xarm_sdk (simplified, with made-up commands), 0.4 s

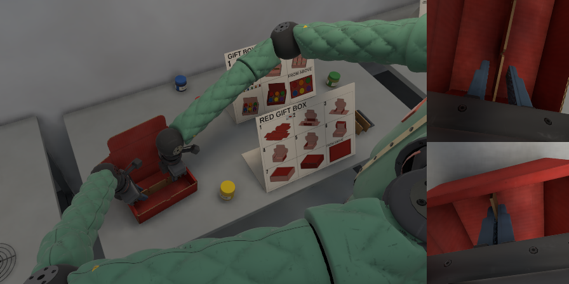R 688 125 39, 0 0 -100, -95 32 0, 2. L 730 247 43, -13 -40 -91, -95 32 0, 26. Base. Camera 227 562 1076, 34 -50 -80, -80 -60 4
right.set_servo_cartesian([688.1, 124.9, 39.2, 179.8, 0.1, -108.5])
right.set_gripper_position(19)
left.set_servo_cartesian([729.8, 247.0, 43.5, -179.8, -25.1, -108.5])
left.set_gripper_position(204)
base.move(0.0, 0.0, 0.0)

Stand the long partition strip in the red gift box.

right.set_servo_cartesian([687.5, 125.4, 35.1, 179.8, 0.1, -108.5])
right.set_gripper_position(1)
left.set_servo_cartesian([729.8, 247.0, 43.4, -179.8, -25.1, -108.5])
